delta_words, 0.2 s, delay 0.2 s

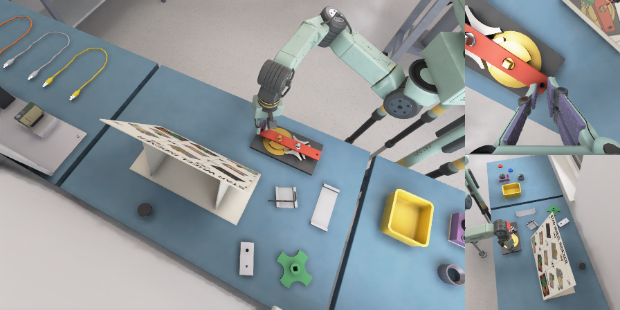R 117 713 426, 0 100 0, -99 0 -12, 17. Base. Camera 776, 2 92 40, 100 -2 0

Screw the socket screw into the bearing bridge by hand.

R left 4 down 1 near 3 ccw 40 B500500500
